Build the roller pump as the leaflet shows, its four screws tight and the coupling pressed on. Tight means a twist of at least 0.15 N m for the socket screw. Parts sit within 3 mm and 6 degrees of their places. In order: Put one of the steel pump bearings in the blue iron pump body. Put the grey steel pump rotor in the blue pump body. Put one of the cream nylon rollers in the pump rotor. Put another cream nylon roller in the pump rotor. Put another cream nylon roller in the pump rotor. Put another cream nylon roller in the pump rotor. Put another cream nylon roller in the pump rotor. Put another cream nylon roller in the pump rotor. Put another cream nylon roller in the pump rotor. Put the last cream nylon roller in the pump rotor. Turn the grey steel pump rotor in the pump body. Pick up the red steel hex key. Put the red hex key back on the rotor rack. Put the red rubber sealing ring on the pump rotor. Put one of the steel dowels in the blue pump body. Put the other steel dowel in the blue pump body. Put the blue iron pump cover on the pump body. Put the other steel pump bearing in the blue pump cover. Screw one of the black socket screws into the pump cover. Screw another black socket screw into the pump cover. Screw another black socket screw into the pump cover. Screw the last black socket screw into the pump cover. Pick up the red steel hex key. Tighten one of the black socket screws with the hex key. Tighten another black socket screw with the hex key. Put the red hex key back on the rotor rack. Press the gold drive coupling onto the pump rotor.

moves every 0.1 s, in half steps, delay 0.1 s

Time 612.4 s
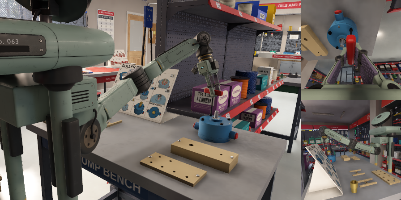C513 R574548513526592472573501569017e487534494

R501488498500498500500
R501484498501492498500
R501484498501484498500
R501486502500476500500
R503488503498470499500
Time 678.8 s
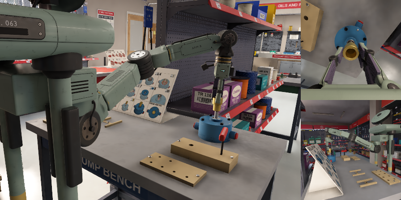C513 R574550500496600501519500598041e491517486

R501504498
R501504498
R500504500
R500502500
R500502500
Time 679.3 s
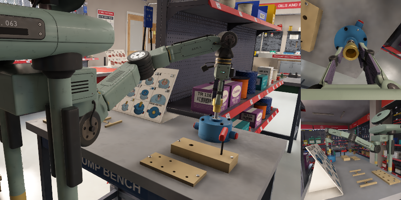C513 R575551500496600501519500598041e491518487

hold
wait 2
R500500500
R500502500
R500504500
R500506500
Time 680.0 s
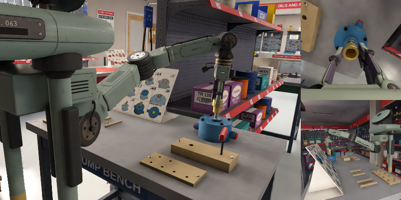C513 R575552500496600501519500598041e491518487

R500508500
R500510500
R500512500
R500512500
R500508500
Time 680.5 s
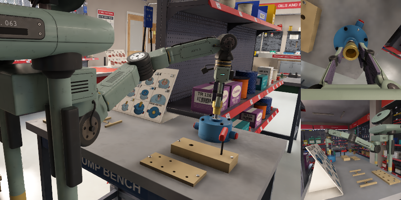C513 R575554500496600501519500598041e491519488

R500506500
hold
R500506500
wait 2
R500506500
R500508500
R500510500
R500514500
R500516500
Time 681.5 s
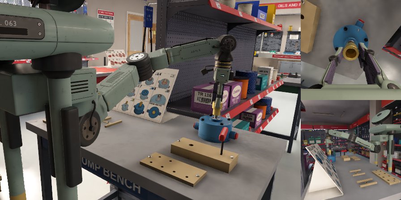C513 R575555500497600502519499598041e490519488

R500516500
R500518500e497502503
R500520500
R500518500
hold
